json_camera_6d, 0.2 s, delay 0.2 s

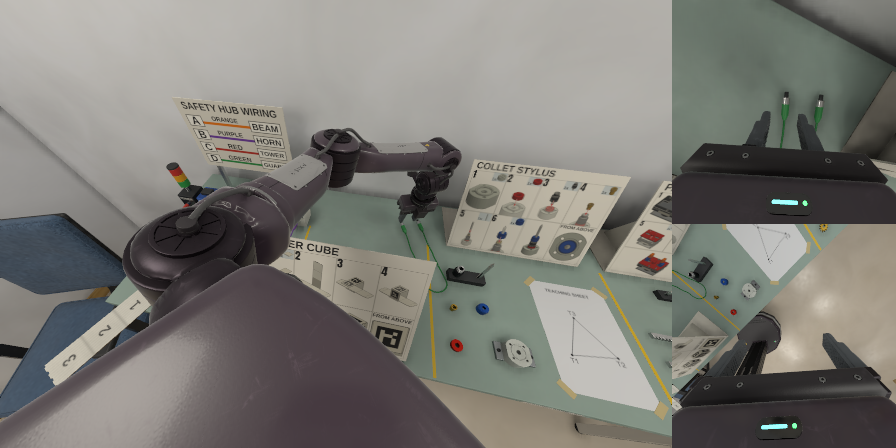R 524 191 138, 0 62 79, 66 59 -47, 110. L 254 -21 791, -3 45 89, 99 -10 8, 38. Base. Head 49 52. Camera 685, 0 -62 -79
{"right": {"position": [0.524, 0.191, 0.138], "rotation": [0.752, -0.519, 0.407, 0.659, 0.590, -0.466], "gripper": 0.110}, "left": {"position": [0.254, -0.021, 0.791], "rotation": [-0.128, -0.886, 0.446, 0.991, -0.102, 0.083], "gripper": 0.038}, "base": [0.000, 0.000, 0.000], "head": [0.851, 0.902]}

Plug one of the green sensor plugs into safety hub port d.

{"right": {"position": [0.524, 0.191, 0.138], "rotation": [0.752, -0.519, 0.407, 0.659, 0.590, -0.466], "gripper": 0.110}, "left": {"position": [0.256, -0.005, 0.819], "rotation": [-0.128, -0.886, 0.446, 0.991, -0.102, 0.083], "gripper": 0.038}, "base": [0.000, 0.000, 0.000], "head": [0.849, 0.902]}
